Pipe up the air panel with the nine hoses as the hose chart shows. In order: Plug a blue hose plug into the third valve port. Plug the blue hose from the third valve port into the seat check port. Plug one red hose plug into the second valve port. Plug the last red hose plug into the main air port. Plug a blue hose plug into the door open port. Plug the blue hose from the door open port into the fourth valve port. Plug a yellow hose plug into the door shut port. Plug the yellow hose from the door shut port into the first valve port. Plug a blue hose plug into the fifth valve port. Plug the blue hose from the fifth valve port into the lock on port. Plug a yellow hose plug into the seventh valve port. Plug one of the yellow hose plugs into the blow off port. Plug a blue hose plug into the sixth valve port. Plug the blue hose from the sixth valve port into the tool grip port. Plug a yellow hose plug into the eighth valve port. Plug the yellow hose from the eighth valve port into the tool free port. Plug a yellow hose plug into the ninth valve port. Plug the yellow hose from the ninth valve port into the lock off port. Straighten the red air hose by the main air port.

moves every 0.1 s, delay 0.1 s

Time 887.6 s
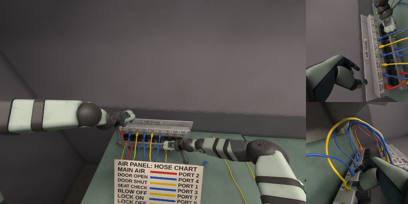C534 R524667346490593537402485511016t513519605i513560605m505537562r492534555e591580291 L469598341471588538430508429017t512481605i513440605m505464562r492466555e413525271

R522494495498502500500e515496491
R522494495498502500500
R521496494498502499500
R521497495497504499500
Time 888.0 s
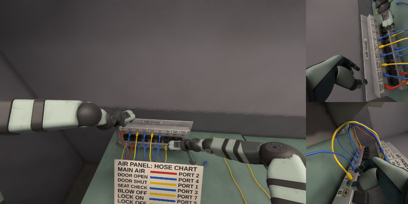C534 R534665344492594534402486514016t513519605i513560605m505537562r492534555e598576286 L469598341471588538430508429017t512481605i513440605m505464562r492466555e413525272

R521498496497506499500
R521499495498507500500
R522499495498507500500
R522498495497507499500
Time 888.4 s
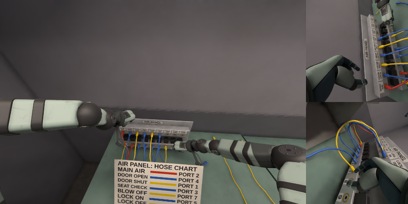C534 R542664342495595531403487523016t513519605i513560605m505537562r492534555e602575283 L469598341471588538430508429017t512481605i513440605m505464562r492466555e413525271

R522498496497507499500
R522499495497507499500e511500489
R521498495498507500500 Le501501502
R521498496498507500500
